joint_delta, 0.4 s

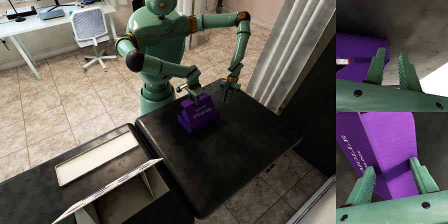R joints 121 16 -118 100 123 -65 4, 500 -17 827, 0 17 -99, -100 2 0, 55. L joints 125 39 -142 102 109 -22 -30, 580 182 779, 29 -40 -87, 96 14 26, 22. Torso joints 200. Base. Camera 1070 -554 1578, -57 35 -74, 54 84 -2

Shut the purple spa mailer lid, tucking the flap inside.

R499500500499499501499501 L365461676300706251325500
